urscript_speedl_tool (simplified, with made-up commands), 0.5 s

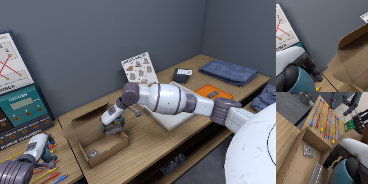R -197 693 669, -10 95 28, -93 1 -37, 57, tips 21 6 154, 22 110 155, 8 56 79. L -431 623 491, -1 89 45, 30 43 -85, 30, tips 21 -23 153, 22 -93 154, 9 -54 93. Base. Camera 808, -5 57 82, 100 9 0

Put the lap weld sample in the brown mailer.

right: speedl(in_tool([-0.004, 0.097, 0.130, -0.03, 0.00, -0.08]), a=5)
right: rq_move(166)
right: set_thumb([0.000, 0.000, 0.000])
right: set_index([0.000, 0.000, 0.000])
right: set_middle([0.000, 0.000, 0.000])
left: speedl(in_tool([0.000, 0.000, 0.000, 0.00, 0.00, 0.00]), a=5)
left: rq_move(190)
left: set_thumb([0.000, 0.000, 0.000])
left: set_index([0.000, 0.000, 0.000])
left: set_middle([0.000, 0.000, 0.000])
set_base([0.000, 0.000, 0.000])
